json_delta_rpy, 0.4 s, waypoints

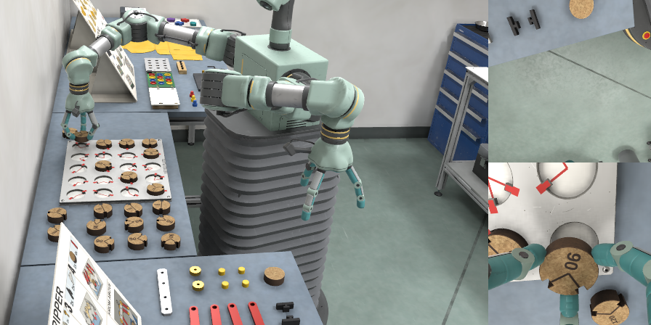R 553 -320 56, 0 0 -100, 64 -77 0, 45, tips 0 -31 146, 26 15 146, -26 15 146. L 209 570 260, 0 0 -100, 0 -100 0, 142, tips 0 82 147, 71 -41 147, -71 -41 147. Base. Camera 903 1466 932, -42 -78 -47, -90 44 8

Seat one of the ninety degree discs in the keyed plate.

{"right": {"position": {"x": 7.8, "y": 3.3, "z": -18.3}, "rotation": {"roll": 0.2, "pitch": -0.4, "yaw": 4.5}, "grip": 0.21, "thumb": {"thumb_x": 0.0, "thumb_y": 11.0, "thumb_z": -3.5}, "index": {"index_x": -13.4, "index_y": -7.9, "index_z": -5.1}, "middle": {"middle_x": 14.0, "middle_y": -9.0, "middle_z": -6.0}}, "left": {"position": {"x": -0.1, "y": -0.1, "z": 0.1}, "rotation": {"roll": 0.0, "pitch": -0.1, "yaw": 0.0}}}
